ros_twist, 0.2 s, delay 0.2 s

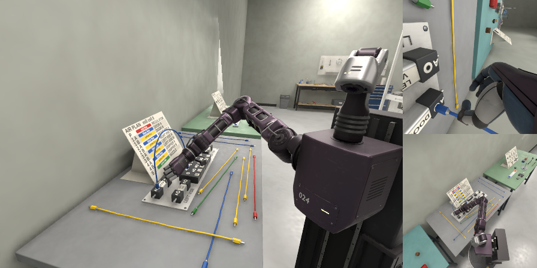R 408 -437 106, 64 -43 -64, 54 84 -3, 10, tips 15 23 90, 15 56 91, 5 36 62, -8 34 56, -18 33 50. Base. Camera 588 281 541, -40 -86 -31, -91 42 2

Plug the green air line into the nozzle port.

twist: {linear: {x: -0.022, y: 0.081, z: -0.006}, angular: {x: 0.04, y: 0.25, z: 0.68}}
gripper: {position: 0.010}
thumb: {thumb_x: 0.000, thumb_y: 0.000, thumb_z: 0.000}
index: {index_x: 0.000, index_y: 0.000, index_z: 0.000}
middle: {middle_x: 0.000, middle_y: 0.000, middle_z: 0.000}
ring: {ring_x: 0.000, ring_y: 0.000, ring_z: 0.000}
little: {little_x: 0.000, little_y: 0.000, little_z: 0.000}
cmd_vel: {linear: {x: 0.000, y: 0.000}, angular: {z: 0.00}}
